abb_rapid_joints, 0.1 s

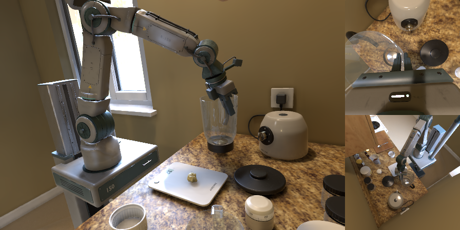R joints -9 13 16 108 17 43 -40, 506 247 198, 17 35 -92, 81 -58 -7, 7. Torso joints 549. Camera 769 -437 406, -58 77 -27, 81 57 -12
MoveAbsJ [-8.6,12.9,15.9,107.9,16.7,42.8,-40.5], vmax, fine, tool0;
g_MoveTo 7.4;
Set_torso [549.3];

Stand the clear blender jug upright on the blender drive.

MoveAbsJ [-10.2,12.9,14.7,98.6,14.2,50.8,-33.0], vmax, fine, tool0;
g_MoveTo 0.0;
